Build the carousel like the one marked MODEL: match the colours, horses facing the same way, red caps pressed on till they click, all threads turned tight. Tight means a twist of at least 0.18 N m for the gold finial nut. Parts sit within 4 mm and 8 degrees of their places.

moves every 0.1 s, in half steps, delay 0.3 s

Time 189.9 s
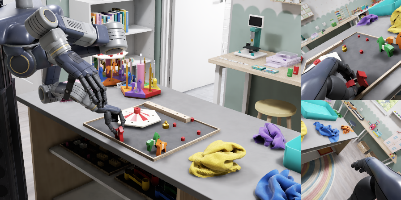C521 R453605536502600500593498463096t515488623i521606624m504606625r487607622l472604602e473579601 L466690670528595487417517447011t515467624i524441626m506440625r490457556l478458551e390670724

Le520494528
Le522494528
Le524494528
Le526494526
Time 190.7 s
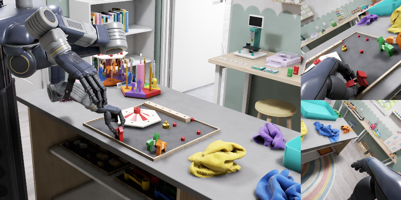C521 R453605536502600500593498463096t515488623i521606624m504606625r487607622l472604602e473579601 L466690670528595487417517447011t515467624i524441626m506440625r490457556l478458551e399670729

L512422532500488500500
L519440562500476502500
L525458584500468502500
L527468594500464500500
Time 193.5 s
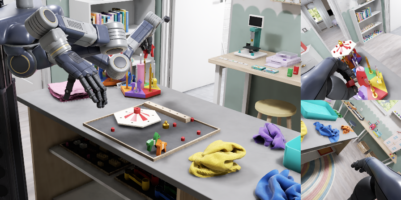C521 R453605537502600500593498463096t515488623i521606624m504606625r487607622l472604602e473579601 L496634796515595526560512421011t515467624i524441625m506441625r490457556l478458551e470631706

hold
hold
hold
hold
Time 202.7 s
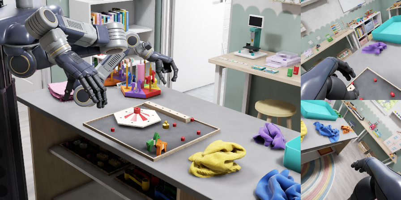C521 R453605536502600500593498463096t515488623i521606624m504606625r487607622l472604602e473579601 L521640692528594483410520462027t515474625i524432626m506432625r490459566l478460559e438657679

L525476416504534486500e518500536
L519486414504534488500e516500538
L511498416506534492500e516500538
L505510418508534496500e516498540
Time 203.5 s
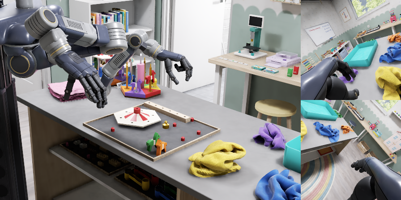C521 R453605536502600500593498463096t515488623i521606624m504606625r487607622l472604602e473579601 L530629656534590474408538511027t515474625i524432626m506432625r490459566l478460559e449655694

L484570460510524512500e505496546
L482574470508520516500e504496544
L482578482508516516500e502498542
L482578490508514516500e498500542
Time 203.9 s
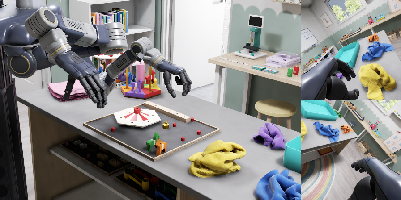C521 R453605536502600500593498463096t515488623i521606624m504606625r487607622l472604602e473579601 L527640642524593474412532534027t515474625i524432626m506432625r490459566l478460559e453654705

L482576498508512518500e496500538
L482572504508510518500e496500536
L484566508508508516500e494500534
L488558510506504514500e492502530
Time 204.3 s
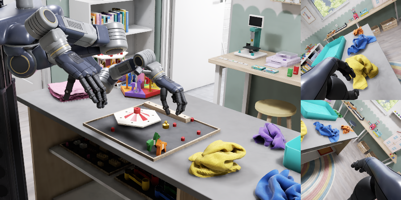C521 R453605536502600500593498463096t515488623i521606624m504606625r487607622l472604602e473579601 L521656637510597478414519547027t515474625i524432626m506432625r490459566l478460559e455652714

L490550510504502512500e490502526
L492540508504502510500e490504522
L496528506502502506500e490506518
L500518504502502504500e490506516
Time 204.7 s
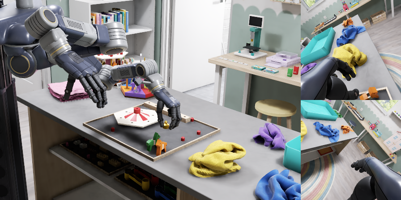C521 R453605536502600500593498463096t515488623i521606624m504606625r487607622l472604602e473579601 L516671639497599483415506553027t515474625i524432626m506432625r490459566l478460559e456650720

hold
L504504500
hold
hold
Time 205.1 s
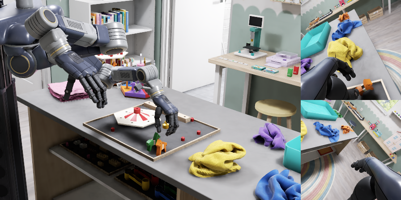C521 R453605536502600500593498463096t515488623i521606624m504606625r487607622l472604602e473579601 L514677640491599485416500554027t515474625i524432626m506432625r490459566l478460559e456649722

hold
hold
L504506498
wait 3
L502520498
L502538498498500502500
L502550498
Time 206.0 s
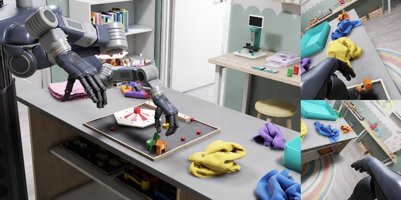C521 R453605536502600500593498463096t515488623i521606624m504606625r487607622l472604602e473579601 L514677640491599486416500554027t515474625i524432626m506432625r490459566l478460559e456649722

L504554498t500494500i500505500m500504500
L504548498i500506500m500505500
L504536500t500494500i500506500m500505500
L504520500t500495500i500506500m500505500
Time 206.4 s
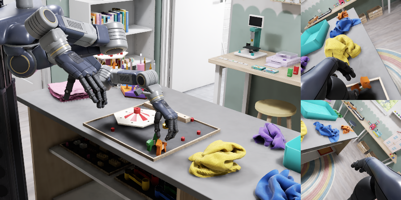C521 R453605536502600500593498463096t515488623i521606624m504606625r487607622l472604602e473579601 L513683640490598485416500554027t515474625i524432626m506432625r490459566l478460559e453652722

L504510500t500495500i500506500m500505500
Lt500500499i500502500m500505500
Lt500496499i499503499m500502499
L504504500t501488496i498506497m499504497r500500498l501500499
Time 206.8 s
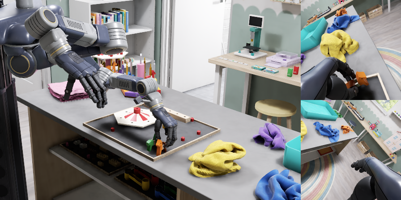C521 R453605536502600500593498463096t515488623i521606624m504606625r487607622l472604602e473579601 L513690640490598485416500554015t515468625i524439626m506437625r490459566l478460559e451654721

L504482500t502481494i498508497m499505497r500500497l501500497
L504454502t502481494i498509497m499507497
L502430510500498500500m500507497r500500497e510486520
L500416520t502483494r500500497l500500498
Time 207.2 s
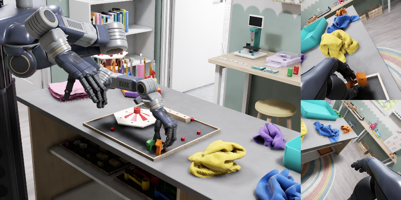C521 R453605536502600500593498463096t515488623i521606624m504606625r487607622l472604602e473579601 L513690640490598485416500554012t515468625i524441626m506440625r490459566l478460559e451654721

L491424546500494502500l500500498
L485438572500490502500r500500497l500499498
L481456592500488500500
L479474602500488500500r500499497l500499498e445522557
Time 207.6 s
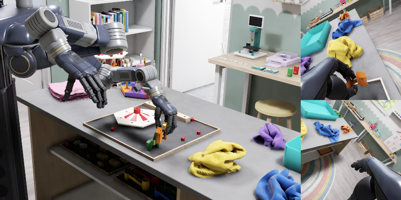C521 R453605536502600500593498463096t515488623i521606624m504606625r487607622l472604602e473579601 L513675642491598484415501553011t515466624i523441626m506440625r490459562l479460556e455650724

L479480604500488502500
L477482604500488502500
L477482604500488502500r500499498l500499498
L479482604500486502500
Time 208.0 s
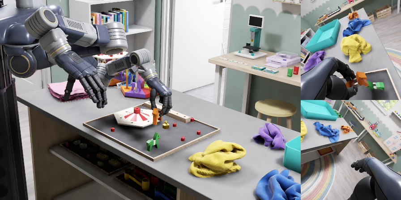C521 R453605536502600500593498463096t515488623i521606624m504606625r487607622l472604602e473579601 L508663661493598483410501544011t515466624i523440626m506440625r490459559l479459554e448652734

L479480604500486502500e438514533
L479480604500488502500r499499499e440510533
L479480604500488502500e440510527
L479482604500486500500e442508523
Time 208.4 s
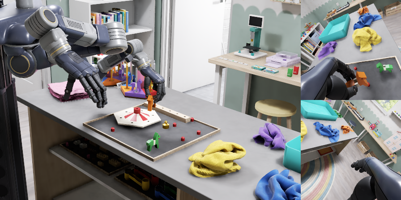C521 R453605537502600500593498463096t515488623i521606624m504606625r487607622l472604602e473579601 L502658685494598482406501535011t515466624i523440626m506440625r490458557l478458551e436656742

L479482604500486500500
L477480602500488502500
L479478602500488502500
L479480604500486500500
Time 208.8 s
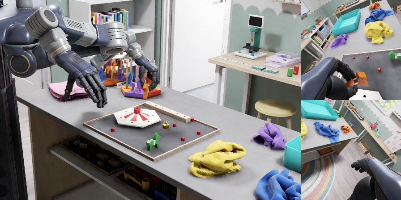C521 R453605537502600500593498463096t515488623i521606624m504606625r487607622l472604602e473579601 L496653708497598481403501525011t515466624i523440626m506440625r490457556l478458551e425657748

L479480604500486500500e454492525
L477480604500486502500e456486530
L477478604500486502500e460484528
L479478604498488500500e462484526
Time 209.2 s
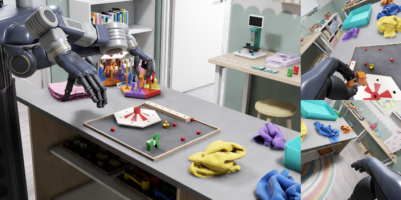C521 R453605537502600500593498463096t515488623i521606624m504606625r487607622l472604602e473579601 L490648731499598481401502514011t515466624i523440626m506440625r490457556l478458551e418656752

L479480604500488500500e462482526
L479480604500486500500e464478528
L479478604500486500500
L477478604500486500500
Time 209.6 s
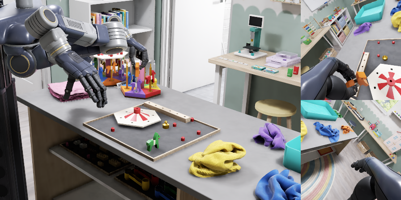C521 R453605537502600500593498463096t515488623i521606624m504606625r487607622l472604602e473579601 L484643754500598480400501504011t515466624i523440626m506440625r490457556l478458551e413652759

L477478604500486500500
L479480602500486500500t501484495
L479482604500486500500e466464528
L477484604500486498500e464462528
